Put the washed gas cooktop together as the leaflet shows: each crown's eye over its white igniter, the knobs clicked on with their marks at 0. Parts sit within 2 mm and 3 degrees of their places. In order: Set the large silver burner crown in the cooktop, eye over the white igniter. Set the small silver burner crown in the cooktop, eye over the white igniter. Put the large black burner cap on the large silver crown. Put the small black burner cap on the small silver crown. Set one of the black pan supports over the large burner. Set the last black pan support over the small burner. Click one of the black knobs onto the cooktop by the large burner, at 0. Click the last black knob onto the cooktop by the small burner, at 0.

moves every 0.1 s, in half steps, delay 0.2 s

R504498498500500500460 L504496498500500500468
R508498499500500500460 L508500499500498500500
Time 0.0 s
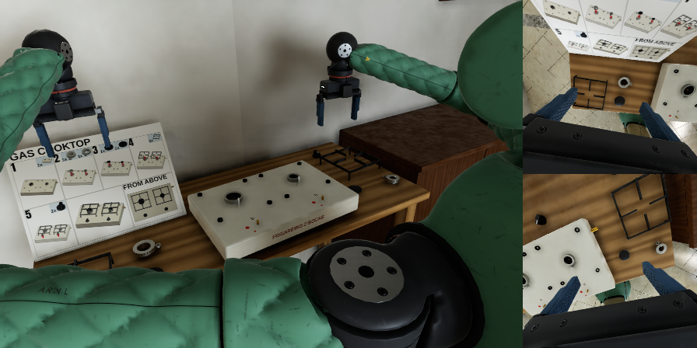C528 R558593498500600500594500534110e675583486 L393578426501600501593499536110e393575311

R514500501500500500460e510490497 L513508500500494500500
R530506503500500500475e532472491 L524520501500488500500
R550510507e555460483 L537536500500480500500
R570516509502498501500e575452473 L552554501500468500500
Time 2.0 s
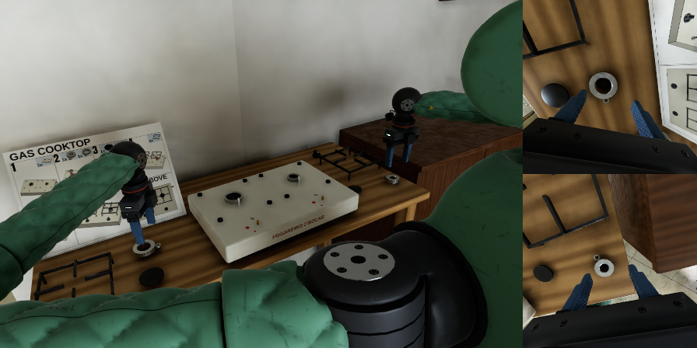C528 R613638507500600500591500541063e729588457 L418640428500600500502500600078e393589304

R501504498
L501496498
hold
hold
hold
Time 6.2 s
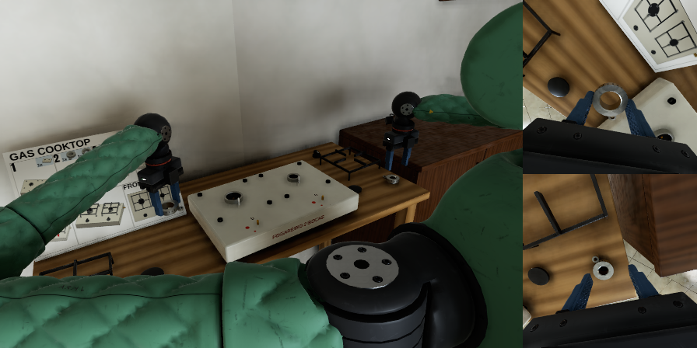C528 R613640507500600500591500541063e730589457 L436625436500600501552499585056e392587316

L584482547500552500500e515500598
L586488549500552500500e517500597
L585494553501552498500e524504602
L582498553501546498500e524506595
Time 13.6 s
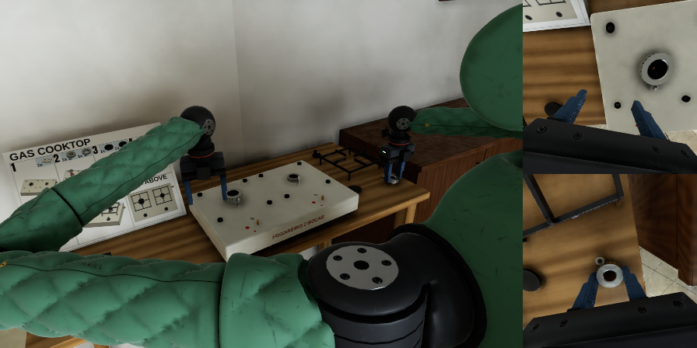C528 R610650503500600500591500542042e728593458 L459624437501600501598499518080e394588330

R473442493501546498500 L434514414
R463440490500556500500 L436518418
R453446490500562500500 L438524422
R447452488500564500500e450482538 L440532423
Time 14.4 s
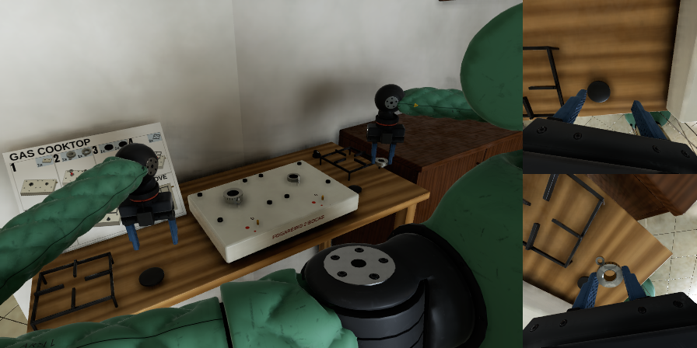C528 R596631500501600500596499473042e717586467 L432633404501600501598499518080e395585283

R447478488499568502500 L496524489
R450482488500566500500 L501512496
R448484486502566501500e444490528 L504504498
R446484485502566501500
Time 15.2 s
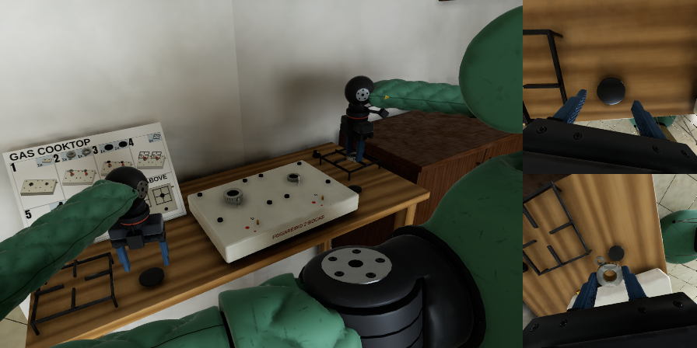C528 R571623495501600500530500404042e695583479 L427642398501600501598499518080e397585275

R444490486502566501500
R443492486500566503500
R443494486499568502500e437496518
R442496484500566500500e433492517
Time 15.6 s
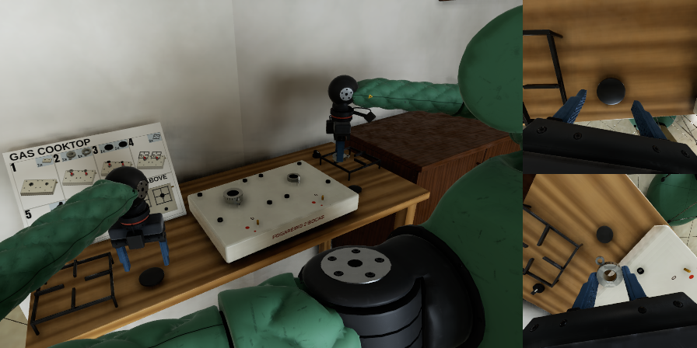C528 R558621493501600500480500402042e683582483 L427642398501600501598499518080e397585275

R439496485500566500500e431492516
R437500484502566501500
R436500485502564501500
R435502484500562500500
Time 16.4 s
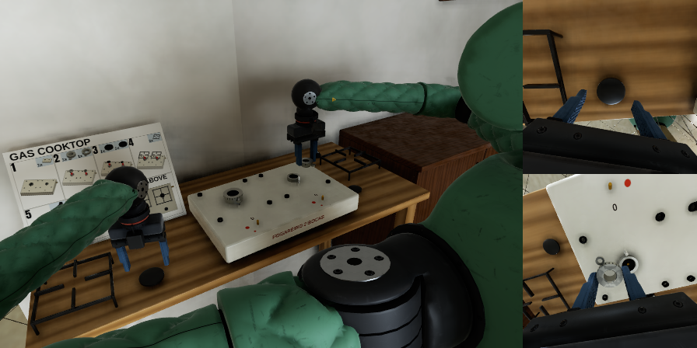C528 R530622487501600500409500460042e656580489 L427642398501600501598499518080e397584275

R482512494499518502500
R492510497499510502500
hold
R501498498500502500500
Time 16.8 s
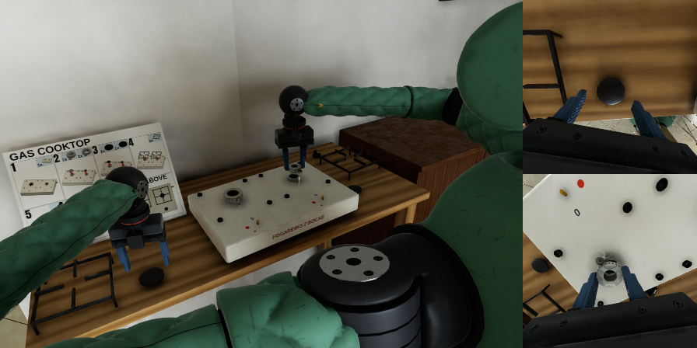C528 R522626485500600500402500481042e648582490 L427642398501600501598499518080e397584275

hold
hold
hold
hold
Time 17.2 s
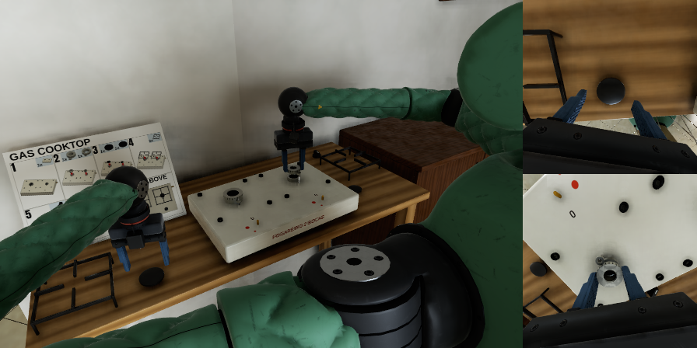C528 R522627485500600499401500484042e648582490 L427642398501600501598499518080e397584275

R506498499 L503496500
L504496501
hold
R503496500
hold
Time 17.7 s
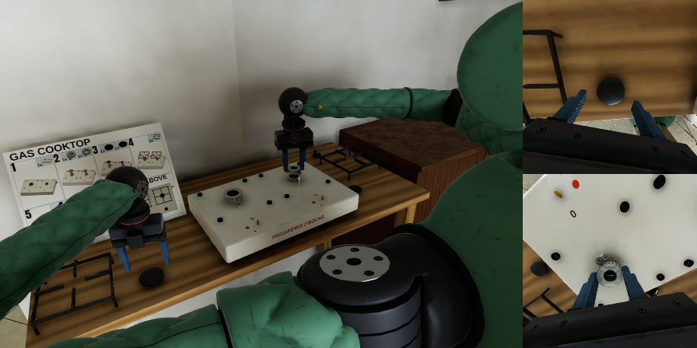C528 R522627485500600499401500484042e648582490 L428642398501600501598499518080e397584275

hold
R503498500502500501500
R502500501
R502504501503500502500
R502508501
R503508500
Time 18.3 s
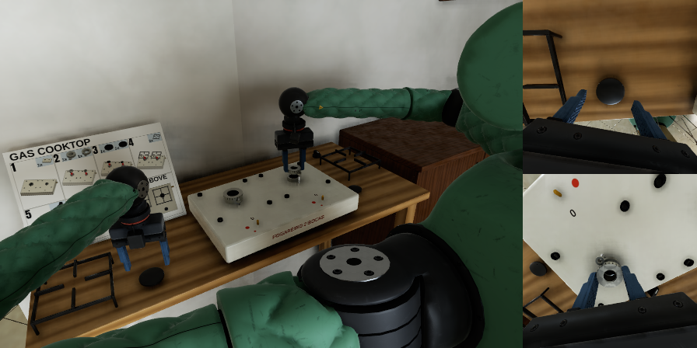C528 R522627485500600500401500484042e648583490 L428642398501600501598499518080e397584275

R503508500
R503508500
R503508500
R503508500
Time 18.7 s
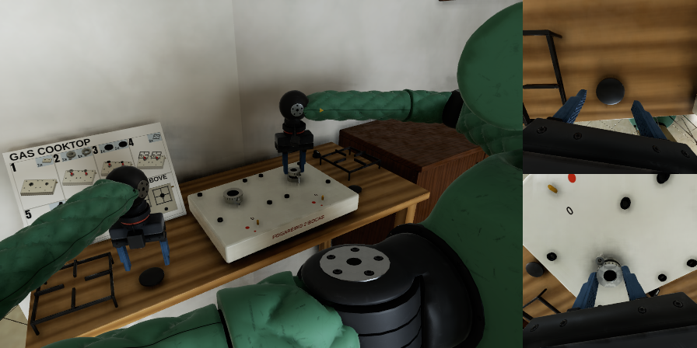C528 R522629486499600501401499484042e649584490 L428642398501600501598499518080e397584275

R503508500
R502506501
hold
hold
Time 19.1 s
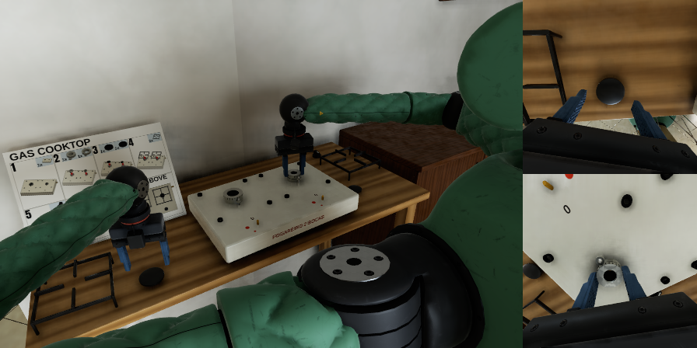C528 R522632486499600501401499484042e649585490 L428642398501600501598499518080e397584275

R503500500500500500518 L503510500
L503524500
L503532500
L503534500
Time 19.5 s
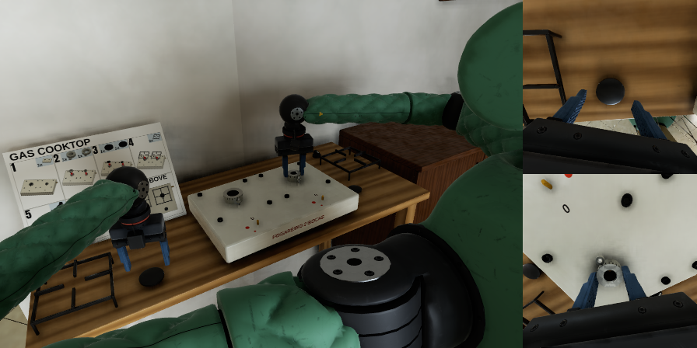C528 R522632486499600501401499484042e649585490 L428643398501600501598499518080e397584276

L503526500
L504518498
hold
hold
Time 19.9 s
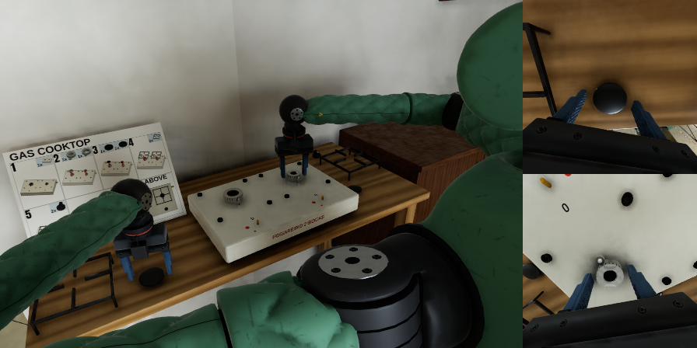C528 R522632486499600501401499484060e649585490 L428650398501600500598499518080e397585276

L501496498
hold
R501496498500500500506 L501498498500500500460
R502488497 L503496500500500500460
R504478498 L503496500500500500460
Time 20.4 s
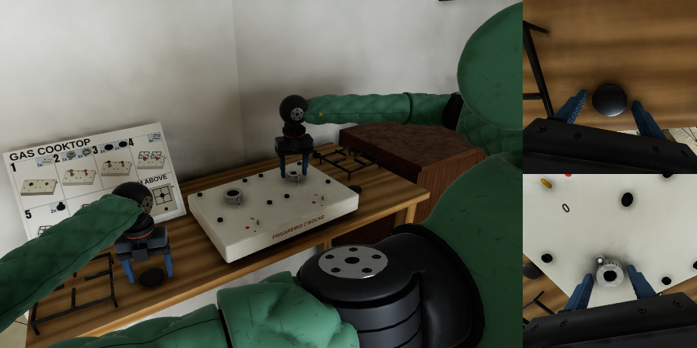C528 R522632486499600501401499484060e649585490 L428652398501600501598499518080e397585276

R508460499
R520448500 L501496498500500500460
R552458504 L501496498500500500490
R585478506 L503496500500500500490
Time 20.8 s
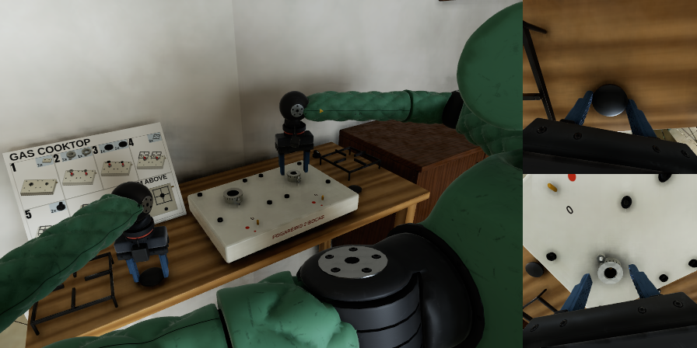C528 R523628486499600501401499484066e649583490 L428652398501600501598499518059e397585276

R603494512e588498488 L504496501500500500490
R609502514498500499500 L503496500
R606512511 L501488498
R607518510 L501476498
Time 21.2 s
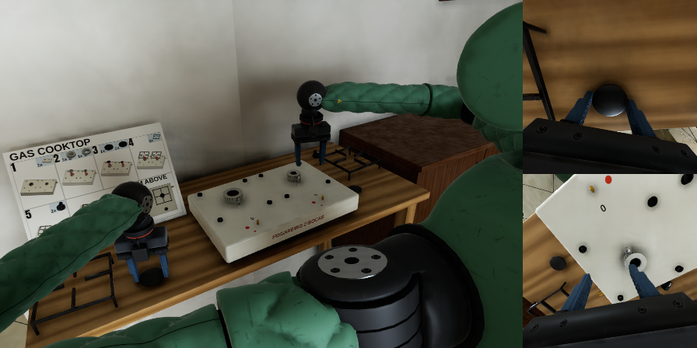C528 R538623488499600501401499484066e664581488 L428652398501600500598499518059e397586276

R606526508 L502456501
R598534508498500499500 L507438508
R583542509 L522424524
R560546510 L537420540e482500569
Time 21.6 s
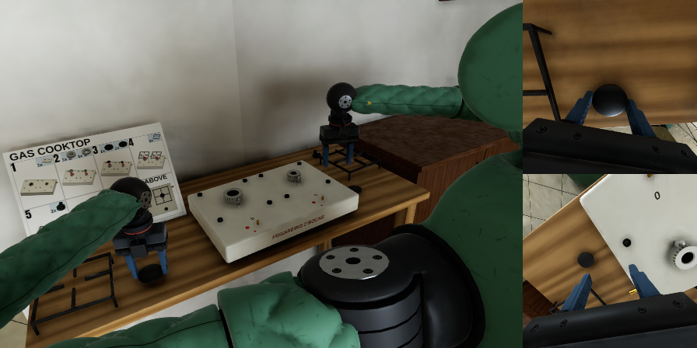C528 R560627490499600501401500483066e686583482 L428647398501600501598499518059e397585276

R540546507 L547424557
R522540504 L554434568
R512530501 L561450575
R504516498 L568458580
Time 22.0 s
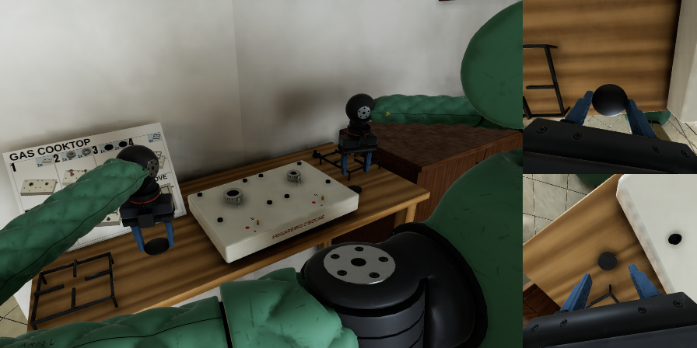C528 R574637492500600500401500484066e699588477 L435631406501600501598499518059e395585287

R502506497 L568468583e495504631
L569474586
L570480584
L573484583
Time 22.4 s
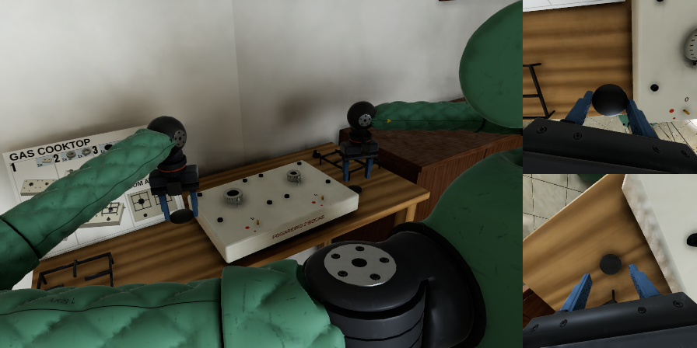C528 R575642492500600500401500484066e700590476 L448623424501600500598499518059e392586312

L573490584
L568496580502500501500e523508617
Re492498504 L560504574e527502605
L551506565
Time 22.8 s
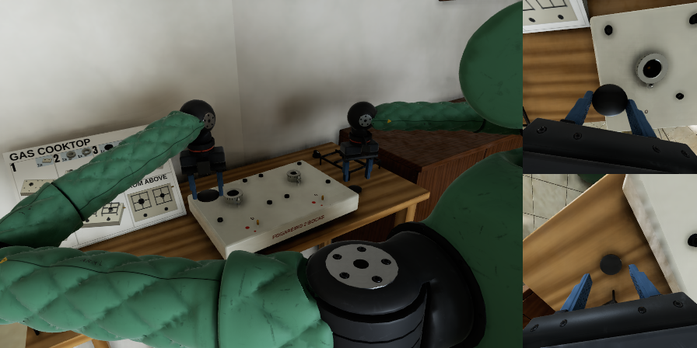C528 R575642492500600500401500484066e700590476 L462620442501600500598499518059e395587338

L539510549
L529518531
L517516517
L508512506
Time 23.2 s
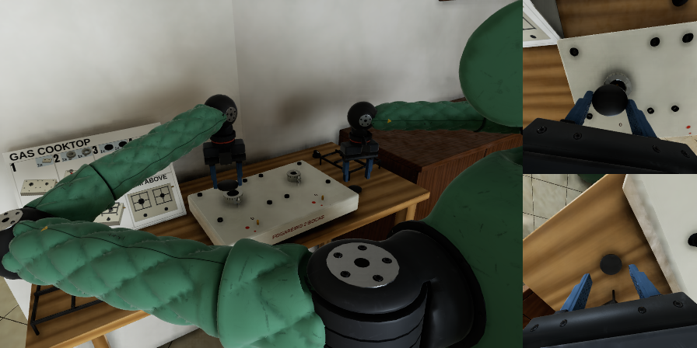C528 R575642492500600500401500483066e700589476 L473622456500600500598499518059e400588355

L503504500
hold
hold
hold
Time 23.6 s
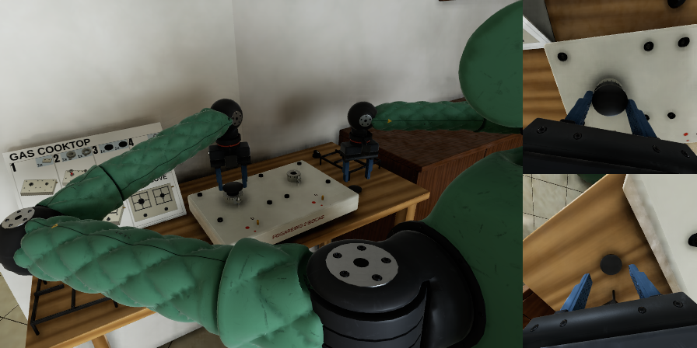C528 R575642492500600500401500484066e700589476 L476626458501600501598499518059e401590358

hold
R500498497
R498498499 L500496497
hold
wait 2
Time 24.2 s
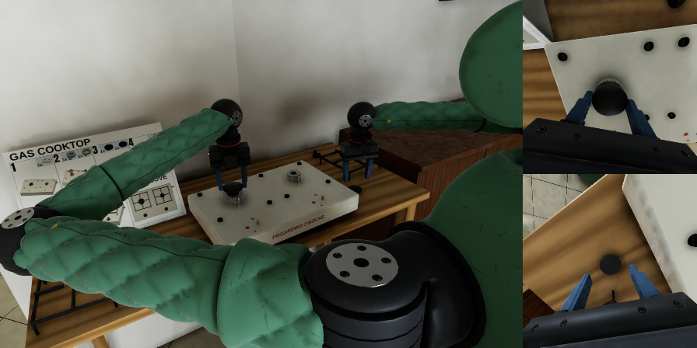C528 R575642492500600500401500484066e700589476 L475626458501600501598499518059e401590358

L501498498
L500500500
L500502500
L501506498
L501508498
L501508498
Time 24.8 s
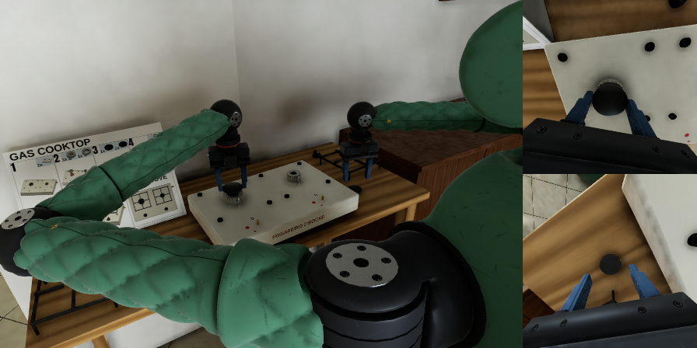C528 R575642492500600500401500484066e700589476 L475626459501600501598499518059e401590358

L501506498
L501508498
L500506497
hold
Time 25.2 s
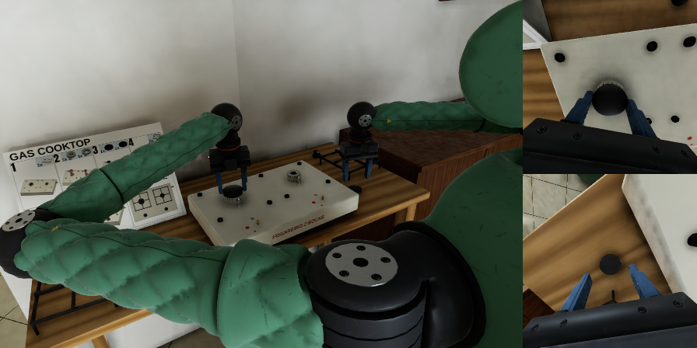C528 R575642492500600500401500484066e700589476 L475629459501600501598499518059e401591358

L501498498
hold
hold
R500510497 L501498498500500500517
R498524496
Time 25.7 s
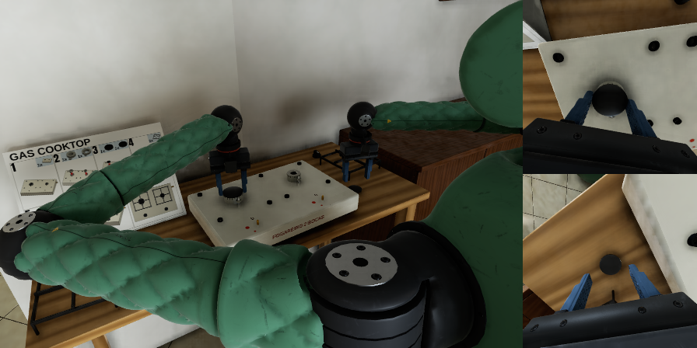C528 R575642492500600500401500484066e700589476 L475630459501600501598499518059e401592358

R501534496
R501536496
R502530497
R501518498
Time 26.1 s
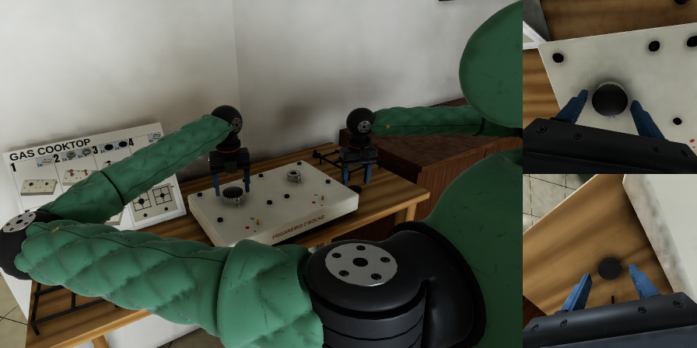C528 R575648492500600500401500484066e700592476 L475630459501600501598499518076e401592358

R501508498
hold
hold
R501498498500500500460 L501486498
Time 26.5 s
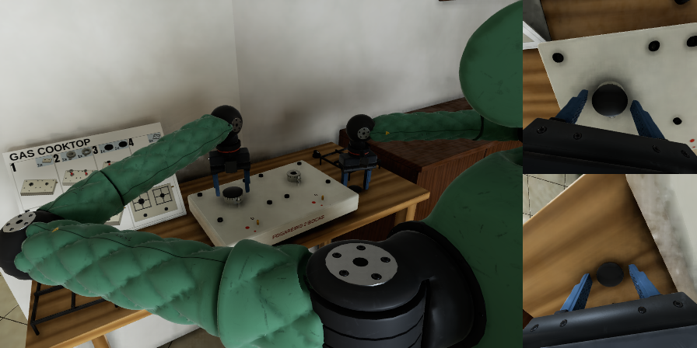C528 R574652492500600500401500484066e700594476 L475630459501600501598499518076e401592358

R501498498500500500460 L500474497
R501498498500500500460 L495462494
R501498498500500500460 L482456484
R501498498500500500490 L453468463500498500500
R500498497500500500490 L426484442500494500500e473492418
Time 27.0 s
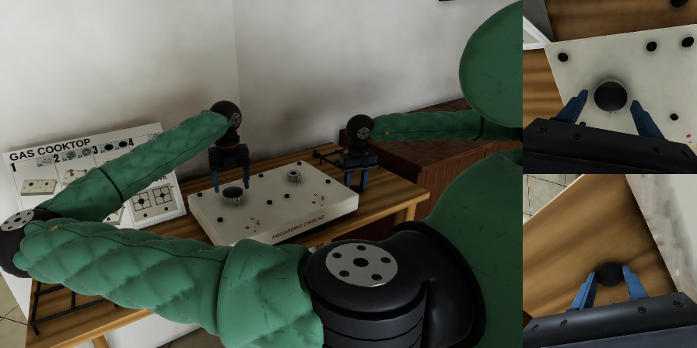C528 R574652492500600500401500484044e700594476 L475626458501600501598499518076e401590358

R500498497500500500490 L410492431500494500500e474494404
R500496497 L408494429500494500500e478500402
R501488498e492494504 L410496433500492500500e485498407
R501478498 L412498437500492500500e488498409
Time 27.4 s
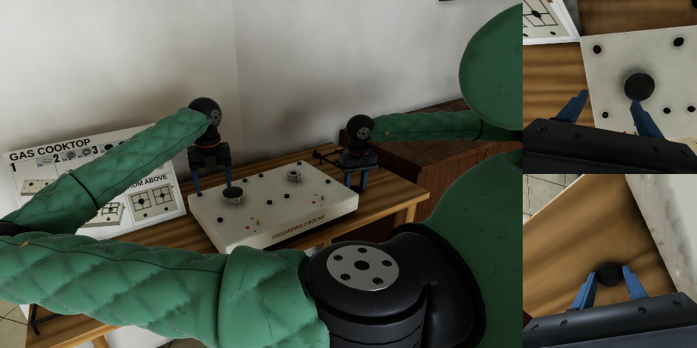C528 R574652491500600500401500484044e700594476 L461621448501600501598499521076e396587341

R498458499 L414498439500492500500e493494415
R495446496 L413502436500492500500
R478428496 L412500435500492500500
R460422493 L412500435499492502500
